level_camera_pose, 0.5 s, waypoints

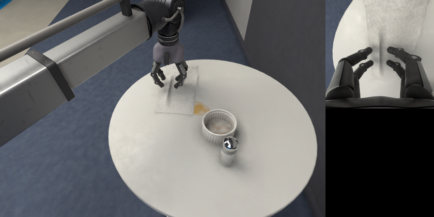R -22 461 543, -5 100 0, 99 5 -15, 33, tips 18 -24 147, 18 25 146, -18 24 147, -18 -25 147. Camera 492, -7 74 67, 100 10 0
R494615386495600500599505485033t500500500i500500500m500500500r500500500

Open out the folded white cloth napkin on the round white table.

R494619386495600500599505485033
